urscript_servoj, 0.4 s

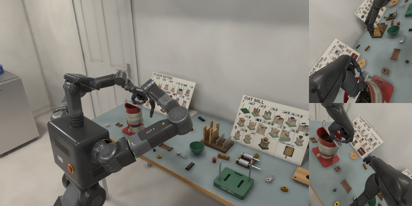R joints 115 30 -89 103 -97 73 -127, 489 -25 272, -2 1 -100, 91 42 -1, 96, tips 13 -27 114, 21 122 114, 4 122 115, -13 123 111, -29 119 91. L joints 105 47 -83 101 84 -70 26, 532 157 238, 0 0 -100, -87 50 0, 3, tips 19 -33 107, 19 -59 108, 6 -45 64, -10 -42 57, -22 -41 52. Torso joints 259. Base. Camera -407 -965 991, 61 64 -46, 70 -71 -6
servoj([2.0135, 0.5192, -1.5498, 1.7956, -1.6922, 1.2783, -2.2238]) # right
rq_move(0) # right
set_thumb([0.013, -0.027, 0.114]) # right
set_index([0.021, 0.122, 0.114]) # right
set_middle([0.004, 0.122, 0.115]) # right
set_ring([-0.013, 0.123, 0.111]) # right
set_little([-0.029, 0.119, 0.091]) # right
servoj([1.8247, 0.8240, -1.4454, 1.7592, 1.4628, -1.2174, 0.4587]) # left
rq_move(246) # left
set_thumb([0.019, -0.033, 0.107]) # left
set_index([0.019, -0.059, 0.108]) # left
set_middle([0.006, -0.045, 0.064]) # left
set_ring([-0.010, -0.042, 0.057]) # left
set_little([-0.022, -0.041, 0.052]) # left
set_torso([0.259])
set_base([0.000, 0.000, 0.0000])

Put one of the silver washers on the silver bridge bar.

servoj([2.0138, 0.5197, -1.5496, 1.7964, -1.6922, 1.2784, -2.2234]) # right
set_thumb([0.015, -0.028, 0.113]) # right
set_index([0.021, 0.122, 0.113]) # right
set_ring([-0.012, 0.122, 0.112]) # right
servoj([1.8131, 0.8299, -1.4487, 1.7730, 1.4506, -1.2079, 0.4671]) # left
rq_move(255) # left
set_thumb([0.019, -0.038, 0.105]) # left
set_index([0.019, -0.054, 0.105]) # left
set_middle([0.007, -0.045, 0.064]) # left
set_ring([-0.011, -0.042, 0.057]) # left
set_base([0.000, 0.000, -0.0001])
